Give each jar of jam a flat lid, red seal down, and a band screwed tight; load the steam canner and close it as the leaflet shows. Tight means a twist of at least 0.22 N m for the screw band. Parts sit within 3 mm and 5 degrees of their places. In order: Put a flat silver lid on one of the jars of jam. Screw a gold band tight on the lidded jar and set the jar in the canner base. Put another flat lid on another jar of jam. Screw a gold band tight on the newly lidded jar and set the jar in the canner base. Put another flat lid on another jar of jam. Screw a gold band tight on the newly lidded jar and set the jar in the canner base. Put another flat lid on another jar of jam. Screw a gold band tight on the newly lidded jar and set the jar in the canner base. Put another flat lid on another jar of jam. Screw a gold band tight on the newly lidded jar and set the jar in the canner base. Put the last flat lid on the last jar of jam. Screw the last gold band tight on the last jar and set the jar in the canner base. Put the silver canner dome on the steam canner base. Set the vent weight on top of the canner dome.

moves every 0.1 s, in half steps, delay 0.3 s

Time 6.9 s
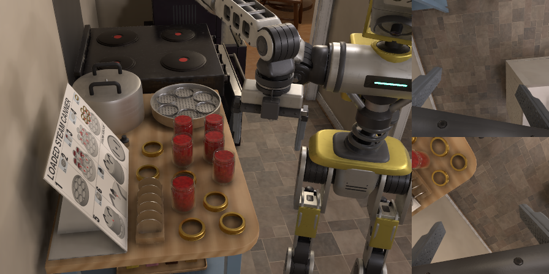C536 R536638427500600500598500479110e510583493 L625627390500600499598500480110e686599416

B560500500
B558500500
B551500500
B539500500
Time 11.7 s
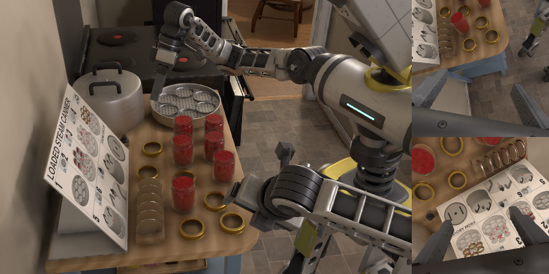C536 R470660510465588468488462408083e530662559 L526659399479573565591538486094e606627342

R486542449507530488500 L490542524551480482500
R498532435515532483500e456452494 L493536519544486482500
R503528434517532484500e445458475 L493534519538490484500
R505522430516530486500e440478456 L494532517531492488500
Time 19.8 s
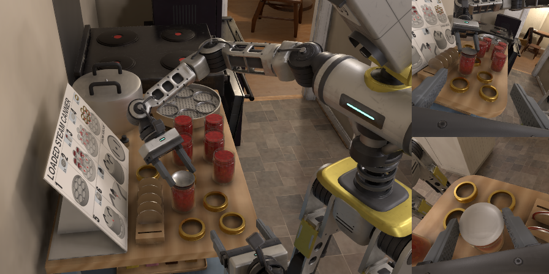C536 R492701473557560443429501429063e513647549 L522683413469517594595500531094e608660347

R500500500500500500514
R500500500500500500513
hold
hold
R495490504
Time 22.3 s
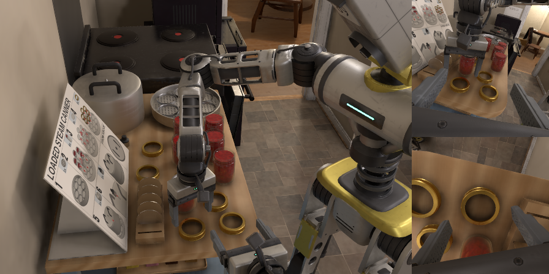C536 R497714451500600500416500446088e501647522 L522683413469518594595500531094e608660347

R500528500
R501540498
R501542498
R500538500
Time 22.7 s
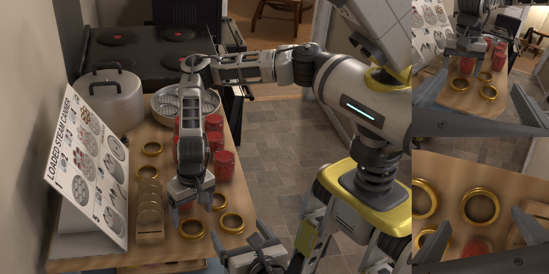C536 R497717451500600500416500446088e501648521 L522683413469517594595500531094e608660347

R500530500
R500520500
R500512500
hold
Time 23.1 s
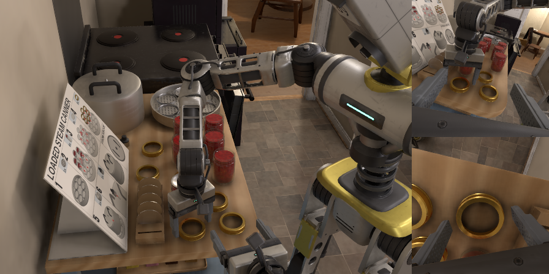C536 R497725450500600500416500446088e502651520 L522683413469518594595500531094e608660347

R500502500
R500500500500500500470
hold
hold
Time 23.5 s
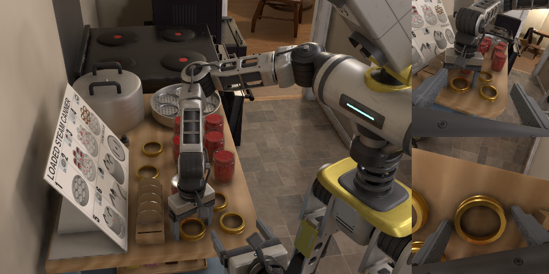C536 R497726450500600500416500446088e502652520 L522683413469517594595500531094e608660347

hold
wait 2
R500478500
R500454500500496500500
R498430499499472502500
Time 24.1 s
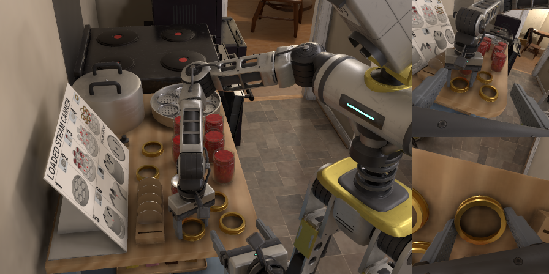C536 R497726450500600500416500446070e502652520 L522683413469517594595500531094e608660347

R498420499499442502500
R499420502496416502500
R500430507495400504500e499460521
R497442517497394505500e503464530
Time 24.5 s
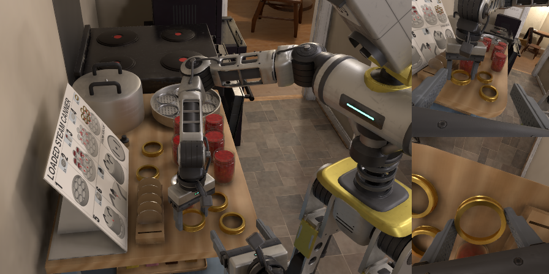C536 R497713450499600499429498429070e501646522 L522683413469517594595500531094e608660347

R493454526498392508500e508470537
R490464539498392508500
R490474548499394509500
R488484554499404509500
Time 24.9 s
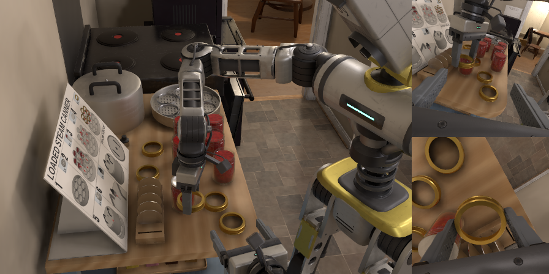C536 R497700453497600494497494400070e502639529 L522683413470517594595500531094e608660347

R486492557499416509500
R486498557499424509500
R486502553499430509500
R489504540500444507500
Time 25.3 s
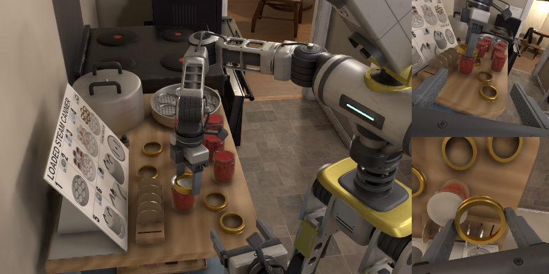C536 R494696465496599491563495423070e507636541 L522683413469517594595500531094e608660347

R492506528501462506500
R495510516501478503500
R498510508501488503500
R498506503
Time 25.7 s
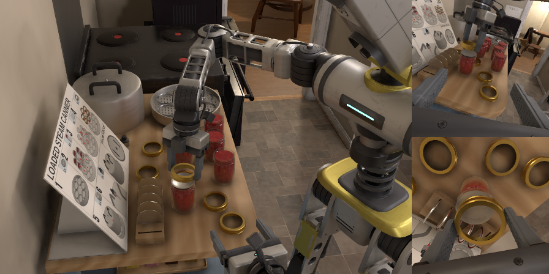C536 R492697474495599488589499455070e512636550 L522683413469517594595500531094e608660347

R500502500500498500500
hold
R500500500
hold
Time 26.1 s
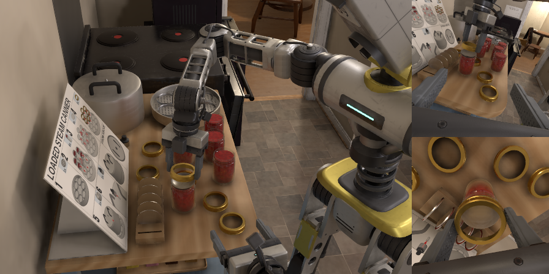C536 R492698475495599488592500460070e513636551 L522683413469517594595500531094e608660347

hold
R500510500
R500520500
R500522500
R501518498
R500510496
R497504493
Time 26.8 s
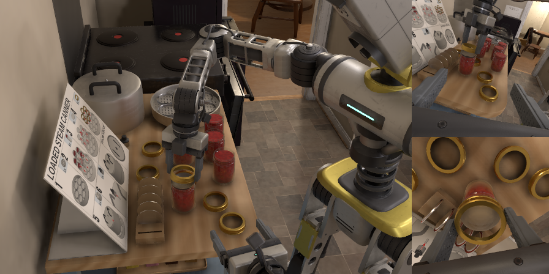C536 R492701475495599488592500460070e513637550 L522683413469517594595500531094e608660347

R497500493504500498500
R498500496507500497500
R499502497509500496500
R498504499512500496500
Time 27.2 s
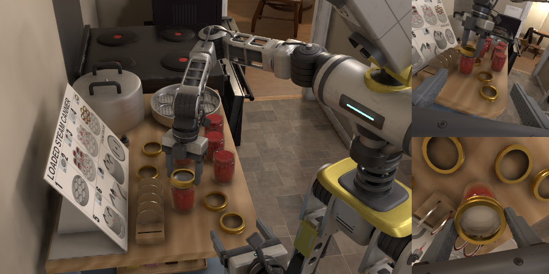C536 R491703474495599489592500460070e512638549 L522683413469517594595500531094e608660347

R500504500513500494500
R500504500510500495500
R500506500
R502506501
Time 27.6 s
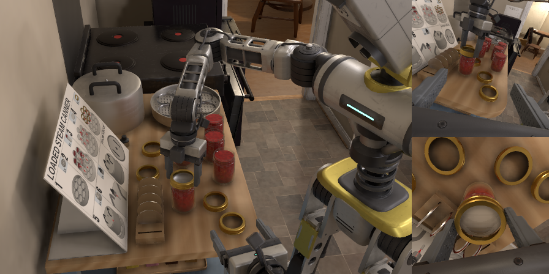C536 R491703474498600497592500460070e509638544 L522683413469518594595500531094e608660347

R502506501
hold
hold
R499500502
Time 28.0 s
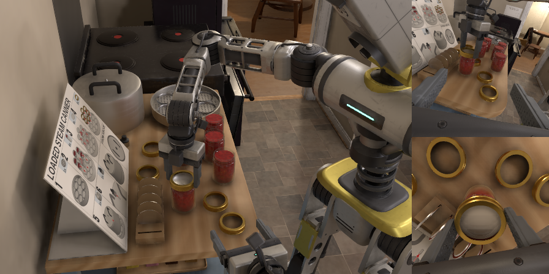C536 R491704474500600500592500460070e508639543 L522683413469518594595500531094e608660347

R499500502500504500500
R500500500500522500500
R500504500502546501500
R500506500500568500500
